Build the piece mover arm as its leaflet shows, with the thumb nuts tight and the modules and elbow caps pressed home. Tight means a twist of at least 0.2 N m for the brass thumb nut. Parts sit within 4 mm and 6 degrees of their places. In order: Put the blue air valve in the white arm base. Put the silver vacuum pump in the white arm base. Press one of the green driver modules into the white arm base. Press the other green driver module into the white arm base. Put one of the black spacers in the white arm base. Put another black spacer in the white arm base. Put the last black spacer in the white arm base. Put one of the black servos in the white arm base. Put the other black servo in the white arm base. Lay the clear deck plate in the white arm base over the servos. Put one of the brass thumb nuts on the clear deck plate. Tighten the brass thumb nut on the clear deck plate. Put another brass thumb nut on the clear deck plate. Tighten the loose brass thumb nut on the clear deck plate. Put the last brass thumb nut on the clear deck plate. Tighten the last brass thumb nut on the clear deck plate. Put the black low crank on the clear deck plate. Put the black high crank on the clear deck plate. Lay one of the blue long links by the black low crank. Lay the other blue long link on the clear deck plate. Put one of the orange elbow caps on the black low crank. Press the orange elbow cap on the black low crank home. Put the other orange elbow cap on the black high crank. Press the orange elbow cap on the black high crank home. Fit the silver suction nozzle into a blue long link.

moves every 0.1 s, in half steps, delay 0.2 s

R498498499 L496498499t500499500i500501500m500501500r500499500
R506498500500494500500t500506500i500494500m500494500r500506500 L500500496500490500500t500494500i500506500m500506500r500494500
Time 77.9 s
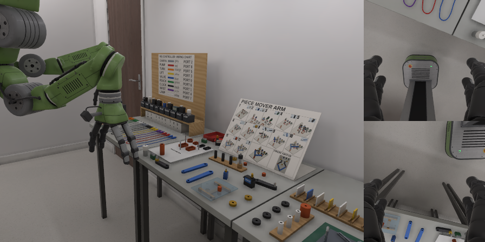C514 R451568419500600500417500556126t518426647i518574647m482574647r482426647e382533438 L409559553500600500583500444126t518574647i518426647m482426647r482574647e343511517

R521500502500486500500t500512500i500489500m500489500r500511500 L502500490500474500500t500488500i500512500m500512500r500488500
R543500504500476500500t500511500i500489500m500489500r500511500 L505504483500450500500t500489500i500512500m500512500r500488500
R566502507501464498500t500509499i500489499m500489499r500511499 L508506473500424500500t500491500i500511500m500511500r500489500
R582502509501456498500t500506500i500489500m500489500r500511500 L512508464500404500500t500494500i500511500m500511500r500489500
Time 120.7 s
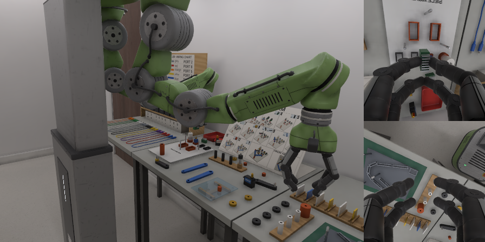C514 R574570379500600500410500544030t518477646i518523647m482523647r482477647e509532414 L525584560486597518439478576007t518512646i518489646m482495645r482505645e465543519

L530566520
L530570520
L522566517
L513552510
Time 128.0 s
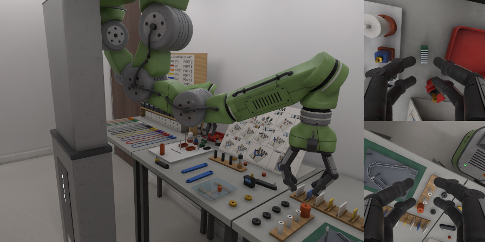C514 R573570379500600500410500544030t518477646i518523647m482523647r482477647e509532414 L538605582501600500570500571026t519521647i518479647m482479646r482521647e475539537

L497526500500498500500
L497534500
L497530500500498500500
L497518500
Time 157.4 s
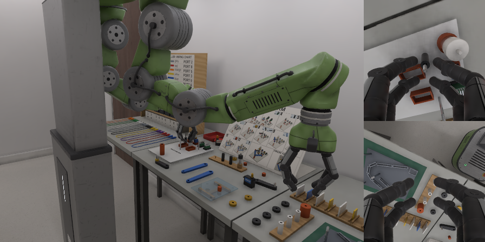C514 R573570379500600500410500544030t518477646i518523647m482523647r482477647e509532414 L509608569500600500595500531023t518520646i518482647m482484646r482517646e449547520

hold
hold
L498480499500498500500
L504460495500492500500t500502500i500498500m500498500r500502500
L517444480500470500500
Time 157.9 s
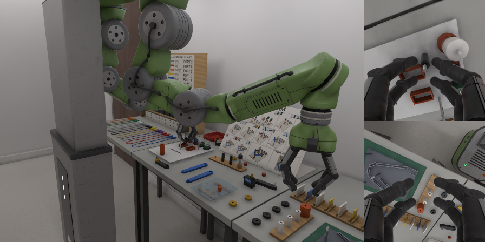C514 R574570379500600500410500544030t518477646i518523647m482523647r482477647e509532414 L509608569500600500595500531021t518519647i518481647m482481646r482518646e449547520

L532442461500440500500
L549454445500410500500
L562474431499392502500
L567486425499384502500
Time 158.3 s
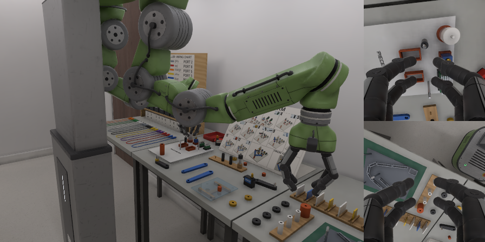C514 R573570379500600500410500544030t518477646i518523647m482523647r482477647e509532414 L514597564501600501582499557025t518520647i518480647m482480646r482520646e451544519

L567490425500382500500
L565490427500380497500
L565488424500380497500
L564488425498380499500
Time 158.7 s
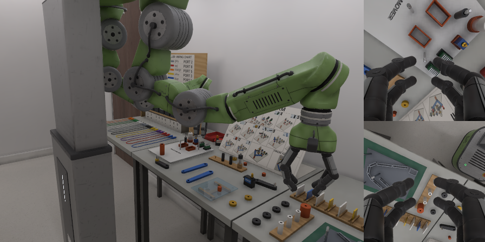C514 R574570379500600500410500544030t518477646i518523647m482523647r482477647e509532414 L528594549499600501514499599025t518521647i518479647m482479646r482520646e458546518

L565486427498382499500
L565488427498382499500
L560492430500388497500
L549512442500408497500
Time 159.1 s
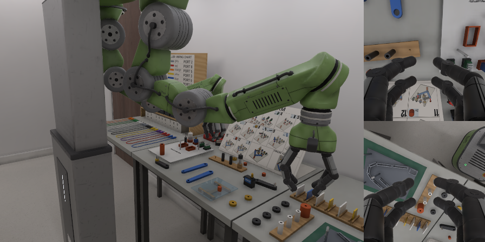C514 R574570379500600500410500544030t518477646i518523647m482523647r482477647e509532414 L542592533499600501435499576025t518521647i518479647m482479646r482520646e468546515

L533534460500434497500
L516546479498462499500
L505544494
L499528502500496497500
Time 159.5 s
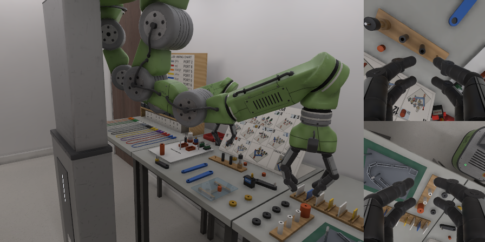C514 R574570379500600500410500544030t518477646i518523647m482523647r482477647e509532414 L552596522499600501404499527025t518521647i518479647m482479646r482520646e477546511

hold
hold
hold
L496512502
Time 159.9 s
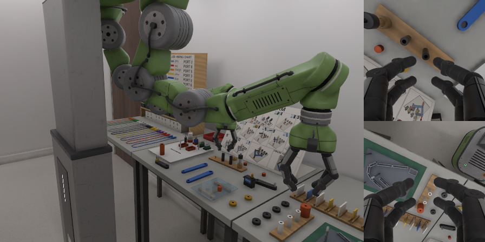C514 R574570379500600500410500544030t518477646i518523647m482523647r482477647e509532414 L553601522500600500403500523025t518521647i518479647m482479646r482520646e477547511

L496524502
L494532501
L496528499498502499500
L496520499
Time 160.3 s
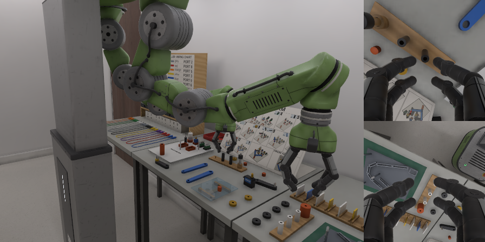C514 R574570379500600500410500544030t518477646i518523647m482523647r482477647e509532414 L552604522500600500403500523025t518521647i518479647m482479646r482520646e476548511

hold
hold
hold
Lt500494500i500506500m500505500r500496500
hold
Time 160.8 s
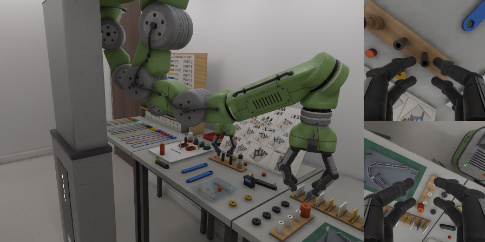C514 R574570379500600500410500544030t518477646i518523647m482523647r482477647e509532414 L552608522500600500403500524025t518521647i518479647m482479646r482520646e476549511

Lt500494499r500496500
Lt500494499i500506499m500505500r500495500
Lt500494500i500506500m500505500
Lt501500500i500501500m500505500r500496500
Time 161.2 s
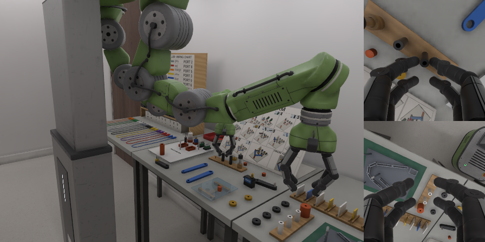C514 R574570379500600500410500544030t518477646i518523647m482523647r482477647e509532414 L552608522500600500403500524014t518514647i518485647m482484646r482516646e476549511

Lm500505500r500495500
Lm500505500
Lm500505500r500495500
Lm500505500r500495500
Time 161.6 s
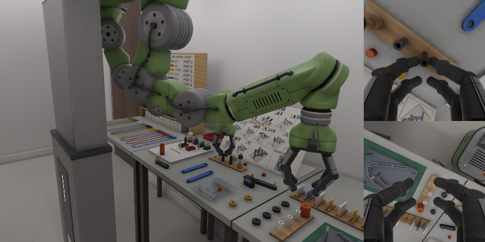C514 R574570379500600500410500544030t518477646i518523647m482523647r482477647e509532414 L552608522500600500403500524013t519514647i518486647m482490647r482511646e476549511

Lm500504500r500495500
Lt500498500i500504499m500503499r500498499
Lt500494498i500509496m500507496r500493496
Lt500492497i500512495m500510495r500491495
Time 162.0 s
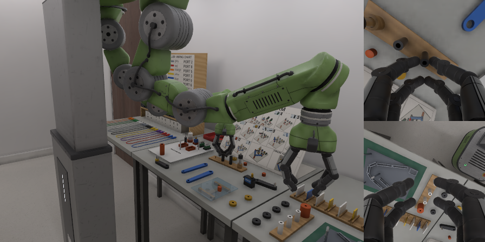C514 R574570379500600500410500544030t518477646i518523647m482523647r482477647e509532414 L552608522500600500403500524013t519514647i518486647m482493647r482507647e476549511

Li500510496
Lt500492497i500510497r500491496
Lm500509496
hold
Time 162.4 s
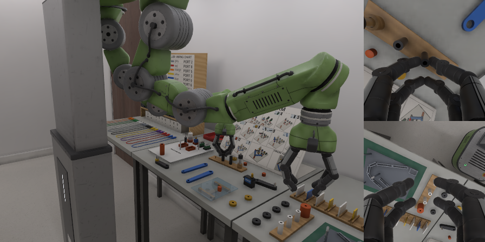C514 R574570379500600500410500544030t518477646i518523647m482523647r482477647e509532414 L552608522500600500403500524009t519513646i518488646m482495646r482506646e476549511

hold
L497480500
L496458502
L491432506500506500500
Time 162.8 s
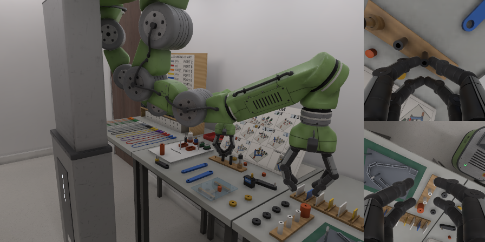C514 R574570379500600500410500544030t518477646i518523647m482523647r482477647e509532414 L552608522500600500403500524009t519512646i518487647m482495646r482506646e476549511

L478422513500514500500
L449428531500536500500
L420446550502556501500
L400462563500572503500
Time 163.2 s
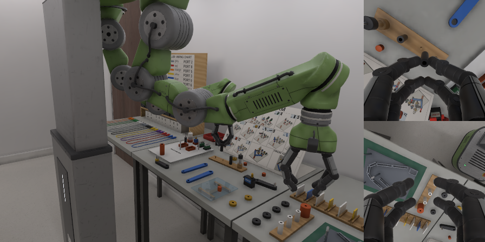C514 R574570379500600500410500544030t518477646i518523647m482523647r482477647e509532414 L549594523501600500405501531009t519512646i518487647m482495646r482506646e475547511

L393472569500578503500
L389478571500580503500
L390480570500580503500
L397484567500578503500
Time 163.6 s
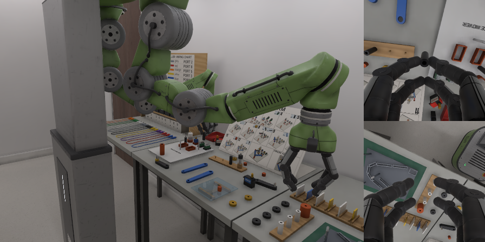C514 R573570379500600500410500544030t518477646i518523647m482523647r482477647e509532414 L529586536501600500432501573009t519512646i518487647m482495646r482506646e461548513

L407492560500570503500
L429514544502550501500
L455534526502532501500
L478544513500516503500
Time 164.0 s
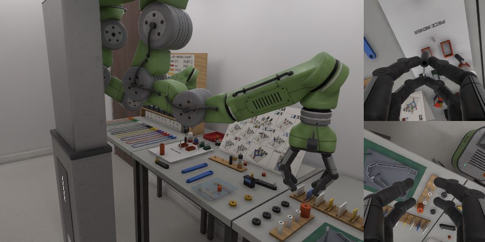C514 R573570379500600500410500544030t518477646i518523647m482523647r482477647e509532414 L510584549501600499476501597009t519512646i518487647m482495646r482506646e446545513

L491542506
L496526502502502501500
L497510500
hold
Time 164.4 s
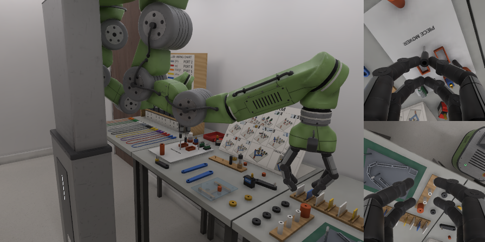C514 R574570379500600500410500544030t518477646i518523647m482523647r482477647e509532414 L506592551500600499486501599009t519512646i518487647m482495646r482506646e442548512

hold
L496502499497500498500
L497504498494500498500
hold
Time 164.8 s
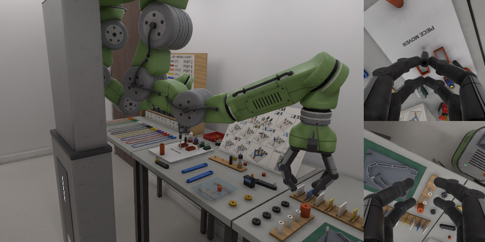C514 R573570379500600500410500544030t518477646i518523647m482523647r482477647e509532414 L506593551500600500487500599009t519512646i518487647m482495646r482506646e442548512

hold
hold
L497504500
L497508500
L499508502
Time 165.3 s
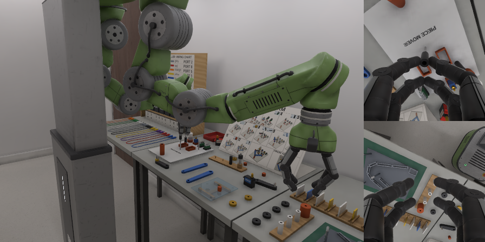C514 R574570379500600500410500544030t518477646i518523647m482523647r482477647e509532414 L506593551501600497487503599009t519512646i518487647m482495646r482506646e442549512

L499508502
hold
hold
hold
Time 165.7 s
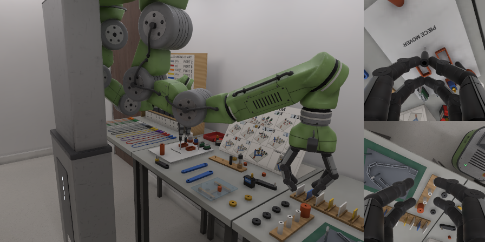C514 R574570379500600500410500544030t518477646i518523647m482523647r482477647e509532414 L506595551501600497487503599009t519512646i518487647m482495646r482506646e442549512

L498510499
L498522499
L497530500
L497530500
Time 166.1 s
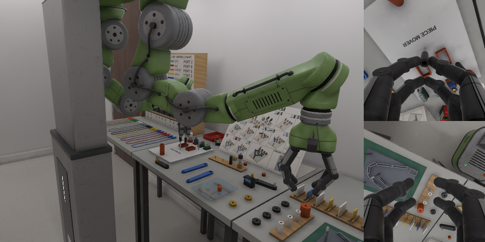C514 R573570379500600500410500544030t518477646i518523647m482523647r482477647e509532414 L506596551501600497487503599009t519512646i518487647m482495646r482506646e442550512

L497532500t499494498i500511496
L497530500
L497528500
L497526500500500497500
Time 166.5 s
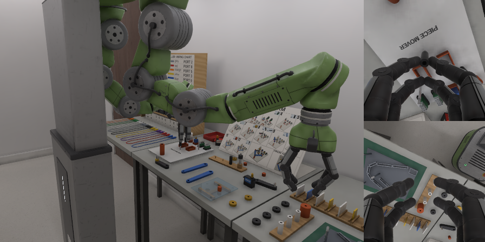C514 R574570379500600500410500544030t518477646i518523647m482523647r482477647e509532414 L506603551500600497487503599009t519512646i518487647m482495646r482506646e441552512

L497518500
hold
hold
Lt500495498i500508497m500507497r500493497
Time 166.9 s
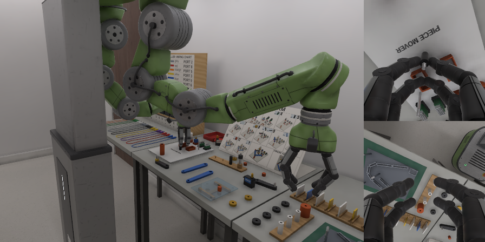C514 R573570379500600500410500544030t518477646i518523647m482523647r482477647e509532414 L506608551501600497487503599009t518512646i518487647m482495646r482506646e441554511

Lt500498499i500503499m500502499r500498499
Lt500501500i500499500m500499500r500501500
Lt500502500i500499500m500499500r500501500
Lt500502500i500498500m500498500r500502500
Lt500503500i500498500m500498500r500502500
Lt500505500i500495500m500493500r500507500
Lm500490500r500509500
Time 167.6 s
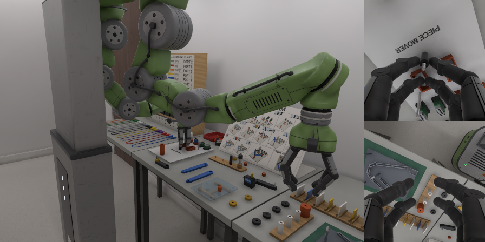C514 R574570379500600500410500544030t518477646i518523647m482523647r482477647e509532414 L506608551501600497487503599013t518514647i518485647m482493646r482508646e441554511

Lt500502500i500498499m500491500
hold
Lm500497500
Lr500501500
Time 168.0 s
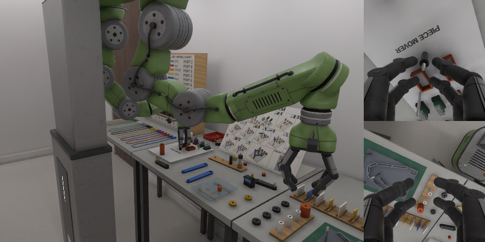C514 R574570379500600500410500544030t518477646i518523647m482523647r482477647e509532414 L506608551501600497487503599021t518519647i518482647m482484646r482517646e441554511

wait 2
L498478499
L500456497500498500500t500502500i500498500m500498500r500503500
L514436488500488500500
L534430475500476500500
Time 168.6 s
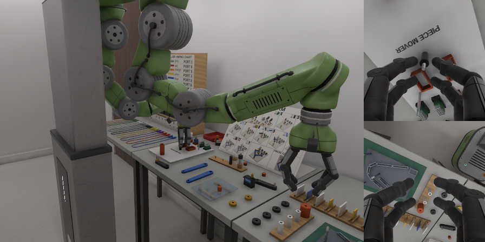C514 R574570379500600500410500544030t518477646i518523647m482523647r482477647e509532414 L506607551501600497487503599021t518519647i518482646m482482646r482518646e441554511

L565446454502458501500
L591470436500442503500
L605486427500434503500
Re500502500 L609490425500430500500e578484499
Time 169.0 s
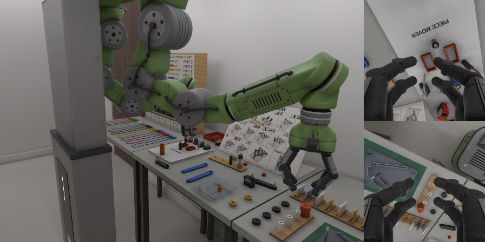C514 R573570379500600500410500544030t518477646i518523647m482523647r482477647e509532414 L513594546502600498471502596024t518521647i518480646m482480646r482521646e446550512

L608490423500430500500
L606490422500430500500
L605490424500430497500
L600496427500434497500
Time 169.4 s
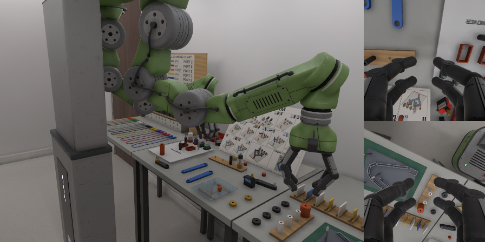C514 R574570379500600500410500544030t518477646i518523647m482523647r482477647e509533414 L535592531500600500429500571025t518521647i518480646m482480646r482521646e462547512

L581514443500446497500
L559534459498462499500
L528546479498478499500
L510544493
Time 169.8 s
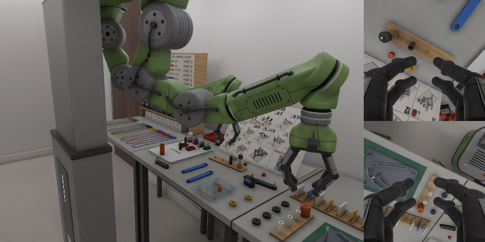C514 R574570379500600500410500544030t518477646i518523647m482523647r482477647e509533414 L556592516499600501406499533025t518521647i518480646m482480646r482521646e480543509

L499530502
hold
L497500500500500497500
hold
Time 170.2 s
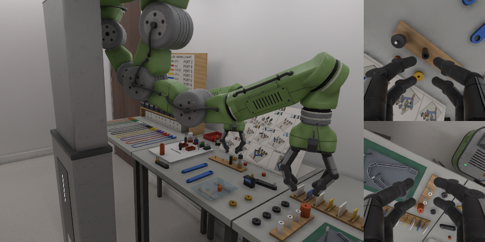C514 R574570379500600500410500544030t518477646i518523647m482523647r482477647e509532414 L560600513499600500403499524025t518521647i518480646m482480646r482521646e483542508

L497500500
hold
hold
L496498502
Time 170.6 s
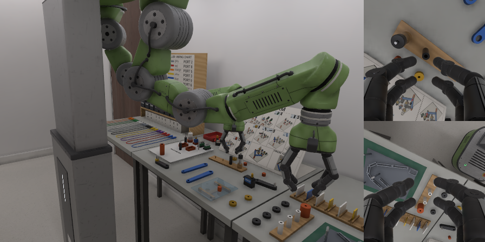C514 R574570379500600500410500544030t518477646i518523647m482523647r482477647e509532414 L560601513500600500403500524025t518521647i518480646m482480646r482521646e483543508

hold
L496500502
hold
hold
hold
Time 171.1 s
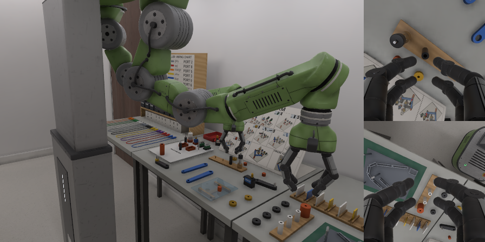C514 R574570379500600500410500544030t518477646i518523647m482523647r482477647e509532414 L560601514500600500403500524025t518521647i518480646m482480646r482521646e483543508

L497510500
L497524500
L497532498
L497530498
L498518499
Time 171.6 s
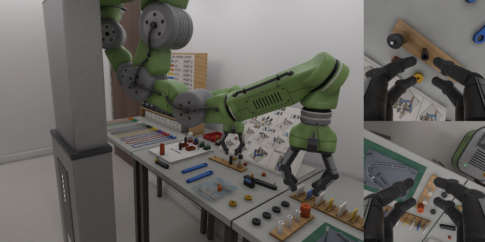C514 R574570379500600500410500544030t518477646i518523647m482523647r482477647e509532414 L560603514500600500403500524025t518521647i518480646m482480646r482521646e483544508

hold
L497498500
hold
hold
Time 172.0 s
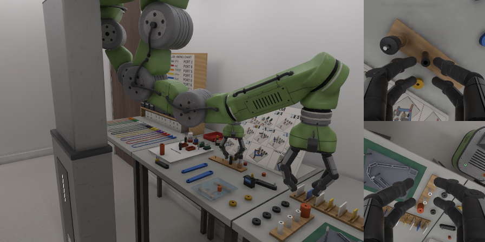C514 R574570379500600500410500544030t518477646i518523647m482523647r482477647e509532414 L560608513500600500403500524025t518521647i518480646m482480646r482521646e483544508

hold
hold
L498498499
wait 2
L497498500
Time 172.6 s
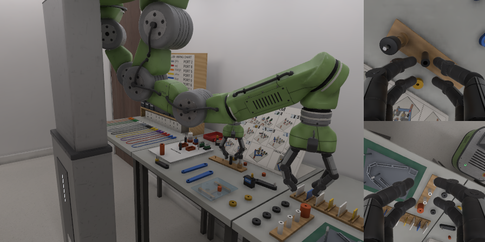C514 R574570379500600500410500544030t518477646i518523647m482523647r482477647e509532414 L560608513500600500403500524025t518521647i518480646m482480646r482521646e482544508

hold
Lt500495500i500504500m500504500r500496500
hold
Lt500495500m500504500
Lt500495500i500504500m500505500r500496500
Lt500495500i500504500r500496500
Lt500495500i500504500m500504500r500496500
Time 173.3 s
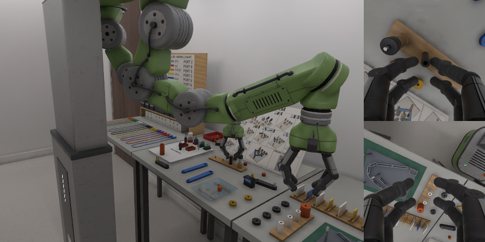C514 R574570379500600500410500544030t518477646i518523647m482523647r482477647e509532414 L560608513500600500403500524017t518516647i518483646m482483646r482517646e482544508

Lt501500500i500499500m500505500r500496500
Lt500500499r500496500
Lm500505500r500496500
Lm500505500r500496500
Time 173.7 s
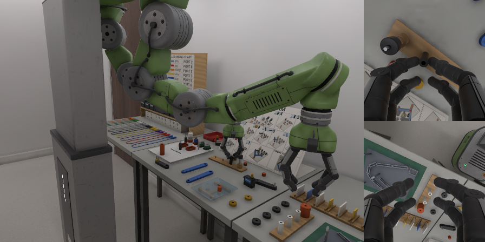C514 R574570379500600500410500544030t518477646i518523647m482523647r482477647e509532414 L560608513500600500403500524012t518513647i518485647m482488646r482513646e482544508

Lm500505500r500496500
Lm500504500r500496500
Lt500501500r500496500
Lt500498499i500504499m500504498r500497498
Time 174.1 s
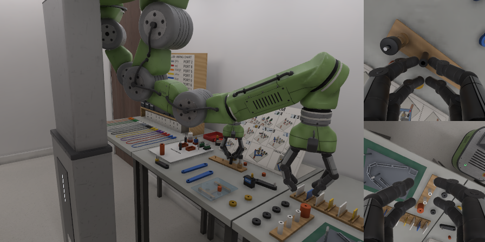C514 R574570379500600500410500544030t518477646i518523647m482523647r482477647e509532414 L560608513500600500403500524013t518513646i518484647m482493647r482509646e482544508

Lt500494498i500509497m500509496r500492496
Lt500493497i500511496m500511494r500491495
Lt500494498i500509497m500510495
hold
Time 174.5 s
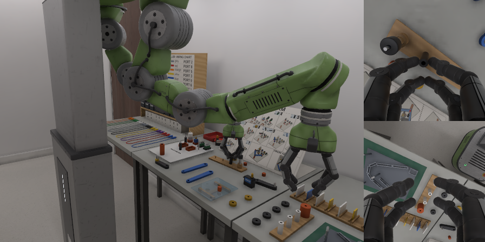C514 R574570379500600500410500544030t518477646i518523647m482523647r482477647e509532414 L560608513500600500403500524011t518512646i518485646m482495647r482507646e482544508

hold
L497480500t500494498
L497460500
L494436505501506498500
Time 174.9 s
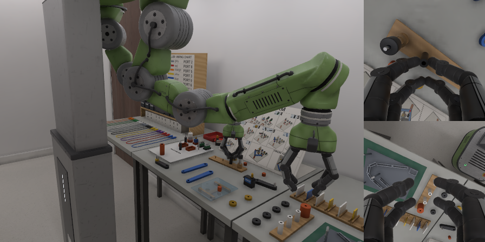C514 R574570379500600500410500544030t518477646i518523647m482523647r482477647e509532414 L560608513500600500403500524010t518512646i518486646m482496646r482507646e482544508

L488424513500518500500
L473430530498550499500
L455446549498582499500
L441464561498602499500
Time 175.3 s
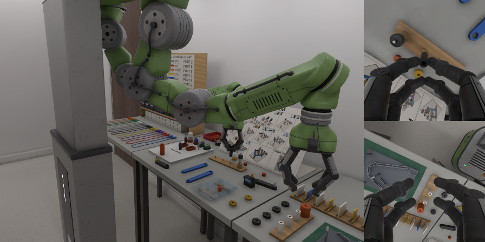C514 R574570379500600500410500544030t518477646i518523647m482523647r482477647e509532414 L559596514501600500404501529009t518512646i518486646m482496646r482507646e482543508

L439474567497612500500
L438482569499616502500
L438482569499616502500
L438482569498616503500
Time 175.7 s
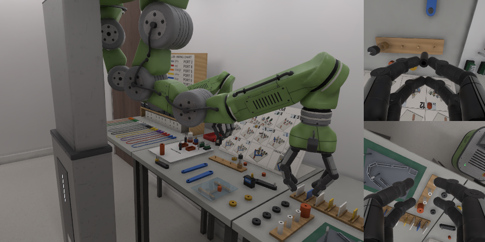C514 R573570379500600500410500544030t518477646i518523647m482523647r482477647e509532414 L549588525502600498442503581009t518511646i518486646m482496646r482507646e474543513

L438484569498614503500
L442490564498606503500
L449500554498594503500
L463518540499568502500
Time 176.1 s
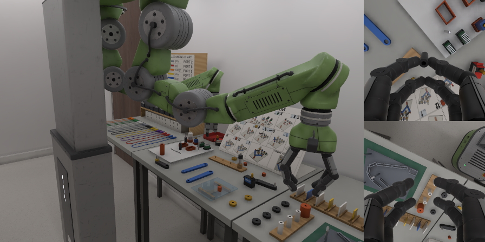C514 R574570379500600500410500544030t518477646i518523647m482523647r482477647e509532414 L537584539499600496519504598009t518511646i518486646m482496646r482507646e467539517

L476536525499542502500
L488544513502522501500
L494540505
L497524500
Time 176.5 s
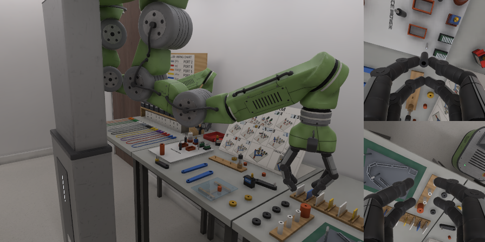C514 R573570379500600500410500544030t518477646i518523647m482523647r482477647e509532414 L529587548496600495564506576009t518511646i518486646m482496646r482507646e463538519

hold
hold
hold
L497502500501500498500
